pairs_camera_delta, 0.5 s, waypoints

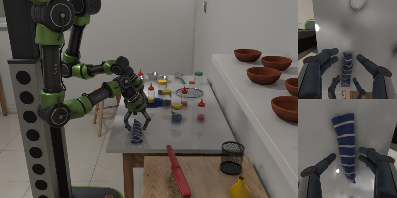R -58 137 1514, -2 93 37, -100 -1 -1, 55, tips 0 -37 146, 12 36 147, -12 36 147. L -70 41 1632, 1 93 37, 100 -1 1, 44, tips 0 31 145, 12 -30 147, -12 -30 147. Base. Camera 728, -1 -93 -37

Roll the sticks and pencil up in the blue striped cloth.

R: position x=-1 y=+14 z=+16 rotation rx=+0.0 ry=+0.2 rz=-0.4 grip=+1 thumb thumb_x=+0 thumb_y=+0 thumb_z=+0 index index_x=+0 index_y=+0 index_z=+0 middle middle_x=+0 middle_y=+0 middle_z=+0 | L: position x=+0 y=+0 z=+0 grip=+1 thumb thumb_x=+0 thumb_y=+0 thumb_z=+0 index index_x=+0 index_y=-1 index_z=+0 middle middle_x=+0 middle_y=+0 middle_z=+0 | base forward=+0 left=+0 turn_left=+0.0
